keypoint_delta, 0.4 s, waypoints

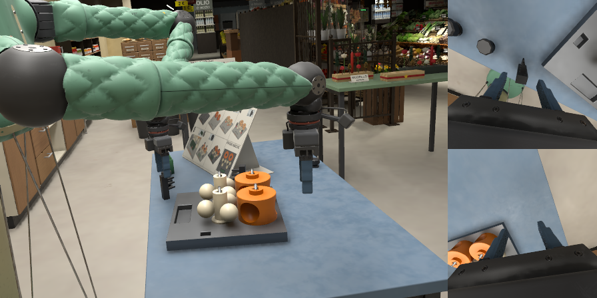R 149 336 884, 0 100 0, -10 0 -99, 62. L -228 439 1341, 0 100 0, 42 0 -91, 62. Base. Camera 1354, -2 27 96, 100 8 0

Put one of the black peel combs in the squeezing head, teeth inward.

R500501500 L500531500501500499501500499 B500500500
